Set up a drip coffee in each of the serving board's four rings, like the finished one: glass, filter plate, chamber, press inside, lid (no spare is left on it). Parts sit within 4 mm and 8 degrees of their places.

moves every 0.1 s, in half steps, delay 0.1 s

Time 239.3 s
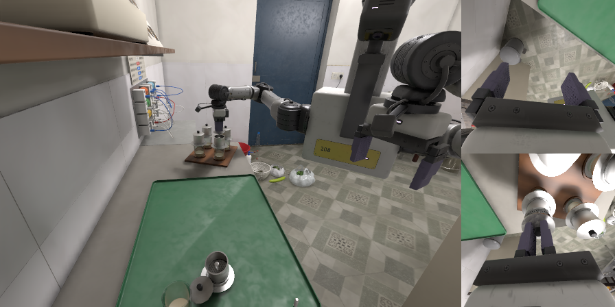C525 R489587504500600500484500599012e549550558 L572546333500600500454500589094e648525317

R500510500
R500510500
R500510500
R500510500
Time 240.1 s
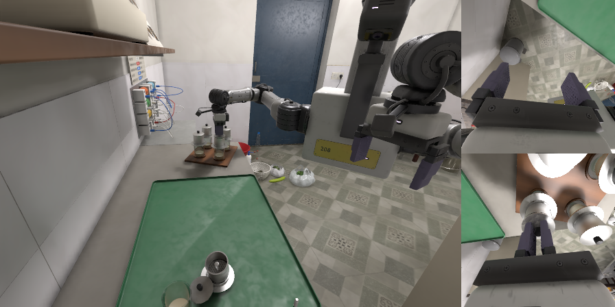C525 R489592504500600500484500599012e549551558 L572546333500600500454500589094e648525317

hold
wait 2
R500502500500500500514
R500502500500500500513
hold
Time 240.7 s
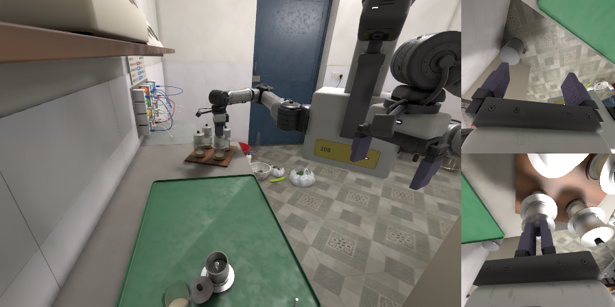C525 R489593504500600500484500599012e549551558 L572546333500600500454500589094e648525317

hold
hold
hold
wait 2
R500480500
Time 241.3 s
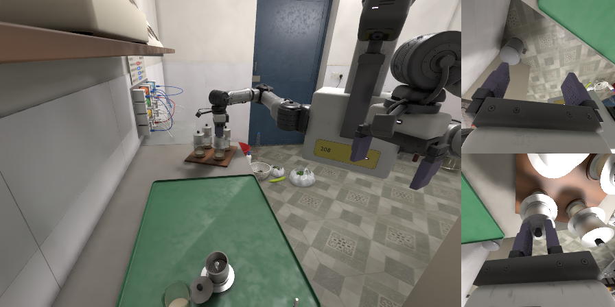C525 R489593504500600500484500599025e549551558 L572546333500600500454500589094e648525317

R499458502e498492499
R494436513e502488501
R488424527500500500540
R482420545500500500540
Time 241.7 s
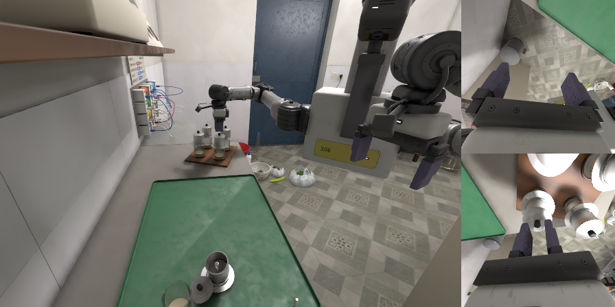C525 R488585505500600500484500599025e549549558 L572546333500600500454500589094e648525317

R478422558500500500540
R477428571500500500540
R474434578
R475446574
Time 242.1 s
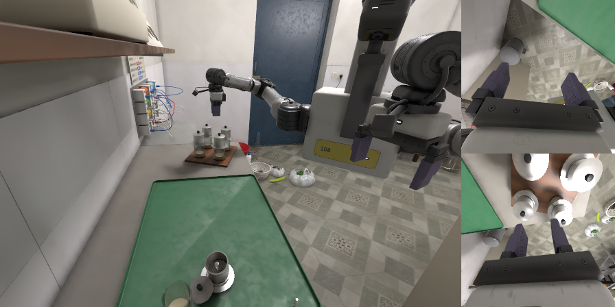C525 R484568517500600500484500599048e551544558 L572546333500600500454500589094e648525317

R478460564
R483484547
R489504530
R496512514
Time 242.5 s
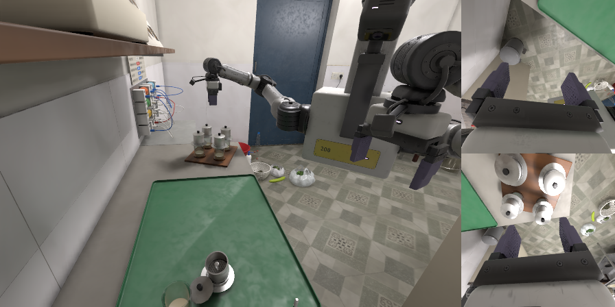C525 R479559531500600499484501599070e551541557 L571546333500600500454500589094e648525317

R500510504
hold
R500502500
hold
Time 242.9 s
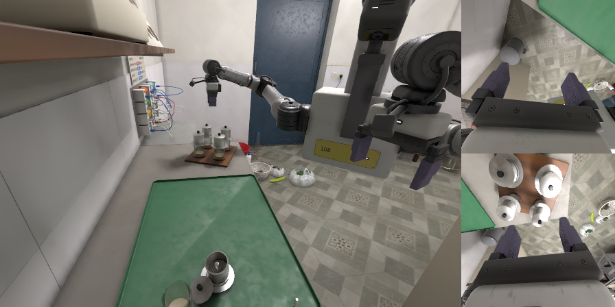C525 R478561532500600500484500599070e551541557 L572546333500600500454500589094e648525317

hold
hold
hold
hold
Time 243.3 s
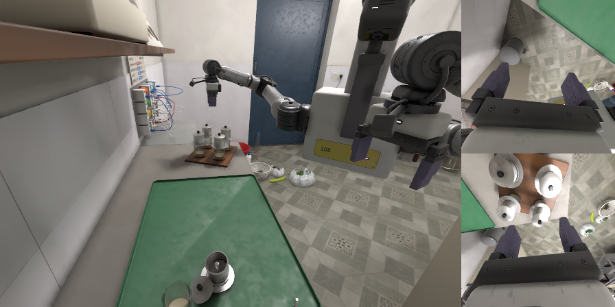C525 R478561532500600500484500599070e551541557 L572546333500600500454500589094e648525317

hold
hold
hold
hold
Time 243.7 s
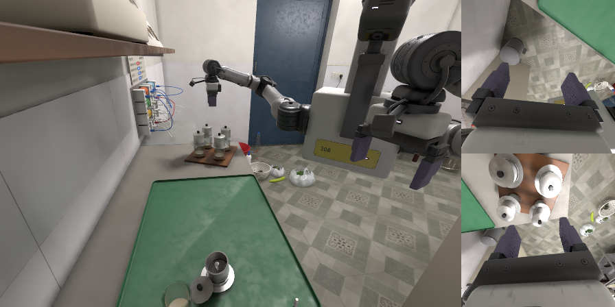C525 R478561532500600500484500599070e551541557 L572546333500600500454500589094e648525317

done
